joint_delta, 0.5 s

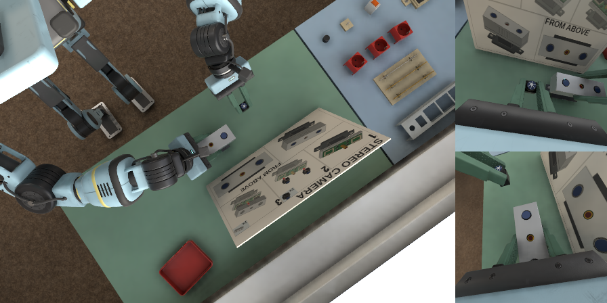R joints 100 -10 -64 62 -109 66 -24, 557 224 72, 6 65 -76, 100 -10 0, 48. L joints 77 78 -44 128 54 -63 -134, 535 359 113, 69 -7 -72, -10 -100 0, 23. Torso joints 329. Base. Camera 650 206 992, -5 4 -100, 65 76 0

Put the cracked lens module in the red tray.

R498503499505499500503528 L500500500500500500500478 B500500500
